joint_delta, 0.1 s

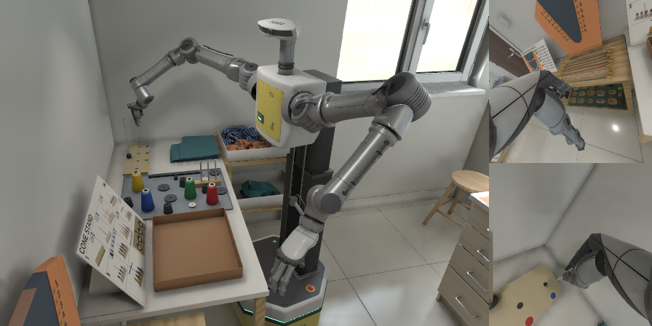R joints 84 84 -120 72 -112 52 -79, 564 -717 177, 1 -9 -100, 21 -97 9, 0, tips 17 42 134, 18 60 135, 7 49 68, -12 45 60. L joints 35 121 -78 111 -113 15 -124, 378 618 214, 0 0 -100, -92 -40 0, 104, tips 9 10 133, 25 -112 135, 6 -113 135, -11 -113 131. Torso joints 772. Base. Camera 784 1188 948, -37 -79 -49, -91 42 2

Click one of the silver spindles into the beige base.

R500496501500500503503500t501509497i501491497m500499500r500501500 L500500500499501500499500 B500500500
